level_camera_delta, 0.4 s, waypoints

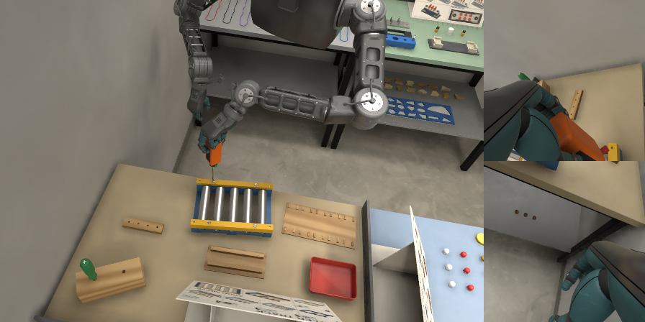R -91 1127 1167, 21 90 37, -45 43 -78, 23, tips 15 20 124, 15 73 126, 6 43 74, -10 40 66. L -38 951 830, -1 100 -3, 86 3 50, 36, tips 17 -19 125, 24 -70 125, 7 -70 126, -10 -43 56. Base. Camera 1211, 5 78 63, 100 -6 0

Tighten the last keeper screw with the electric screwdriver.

R500500500500500500501t500500500i500500500m500500500r500500500 L500508500500500500486t504461486i498519494m499519492r499500500 B500500500
